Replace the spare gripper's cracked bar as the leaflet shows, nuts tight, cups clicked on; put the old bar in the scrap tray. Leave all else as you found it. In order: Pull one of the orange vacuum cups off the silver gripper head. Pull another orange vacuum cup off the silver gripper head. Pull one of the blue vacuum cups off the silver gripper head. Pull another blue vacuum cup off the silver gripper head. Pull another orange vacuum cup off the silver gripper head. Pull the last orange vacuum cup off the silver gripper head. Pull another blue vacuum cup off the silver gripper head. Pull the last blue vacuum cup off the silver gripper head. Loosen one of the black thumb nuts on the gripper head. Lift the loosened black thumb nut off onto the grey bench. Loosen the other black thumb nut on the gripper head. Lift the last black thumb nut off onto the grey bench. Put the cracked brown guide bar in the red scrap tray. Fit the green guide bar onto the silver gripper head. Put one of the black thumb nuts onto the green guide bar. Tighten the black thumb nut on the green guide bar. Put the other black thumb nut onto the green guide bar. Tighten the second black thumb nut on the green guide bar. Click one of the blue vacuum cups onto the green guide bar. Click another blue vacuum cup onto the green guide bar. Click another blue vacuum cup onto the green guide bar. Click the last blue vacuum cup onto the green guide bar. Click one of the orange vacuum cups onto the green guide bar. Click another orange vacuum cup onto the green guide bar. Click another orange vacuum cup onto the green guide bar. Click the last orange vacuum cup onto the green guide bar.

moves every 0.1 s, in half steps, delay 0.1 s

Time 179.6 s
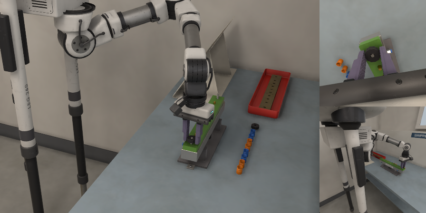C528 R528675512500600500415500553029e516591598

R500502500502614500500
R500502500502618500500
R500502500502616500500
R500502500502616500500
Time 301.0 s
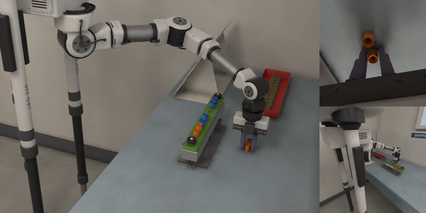C528 R579701541500600500593500464017e518617603

hold
R500494500
R500472500
R500444500
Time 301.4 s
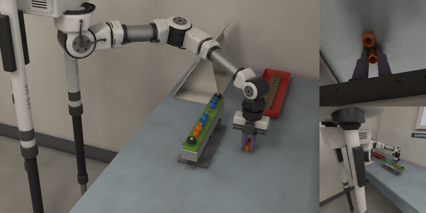C528 R579701541500600500593500464017e518617603

R498416500
R492398502
R479390506
R462394514
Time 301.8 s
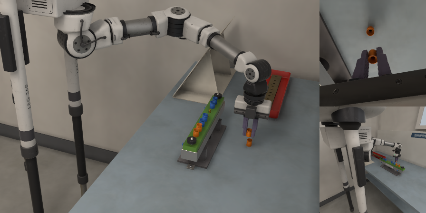C528 R578684541500600500593500464017e517609605

R439414521
R418436529e456460564
R401462534
R395482536
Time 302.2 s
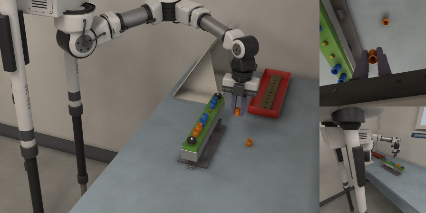C528 R565668546501600500593499464017e510598614

R400498532
R414506530
R441516520
R466526511
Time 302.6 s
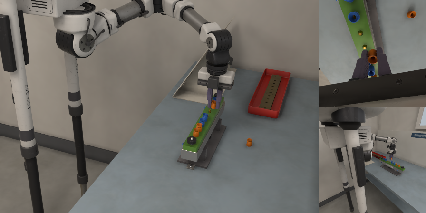C528 R547667553501600500593499464017e500594627

R484524503
hold
hold
hold
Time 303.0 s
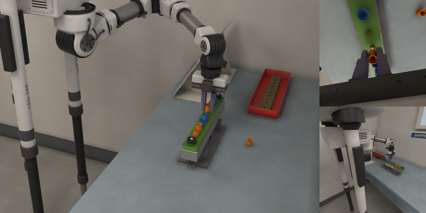C528 R544670554500600500593500464017e498595630

R500508500
R500516502
R500520500
R500520500
R500522500
